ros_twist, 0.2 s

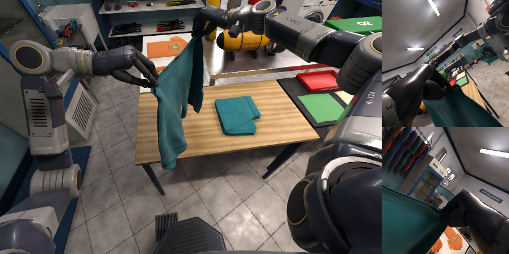R 713 -186 1336, 45 46 -77, 53 55 64, 0, tips 14 41 125, 22 52 126, 4 52 126, -12 47 122, -27 49 109. L 452 -3 1338, 0 -64 -77, 0 77 -64, 0, tips 14 -40 125, 22 -52 126, 3 -50 126, -12 -47 122, -28 -49 109. Base. Camera 92 -31 1602, 59 -12 -80, -22 -98 -1

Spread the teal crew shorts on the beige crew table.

right_twist: {linear: {x: 0.000, y: 0.000, z: 0.000}, angular: {x: 0.00, y: 0.00, z: 0.00}}
right_gripper: {position: 0.000}
right_thumb: {thumb_x: 0.000, thumb_y: 0.000, thumb_z: 0.000}
right_index: {index_x: 0.000, index_y: 0.000, index_z: 0.000}
right_middle: {middle_x: 0.000, middle_y: 0.000, middle_z: 0.000}
right_ring: {ring_x: 0.000, ring_y: 0.000, ring_z: 0.000}
right_little: {little_x: 0.000, little_y: 0.000, little_z: 0.000}
left_twist: {linear: {x: 0.000, y: 0.000, z: 0.000}, angular: {x: 0.00, y: 0.00, z: 0.00}}
left_gripper: {position: 0.000}
left_thumb: {thumb_x: 0.000, thumb_y: 0.000, thumb_z: 0.000}
left_index: {index_x: 0.000, index_y: 0.000, index_z: 0.000}
left_middle: {middle_x: 0.000, middle_y: 0.000, middle_z: 0.000}
left_ring: {ring_x: 0.000, ring_y: 0.000, ring_z: 0.000}
left_little: {little_x: 0.000, little_y: 0.000, little_z: 0.000}
cmd_vel: {linear: {x: 0.000, y: 0.000}, angular: {z: 0.00}}
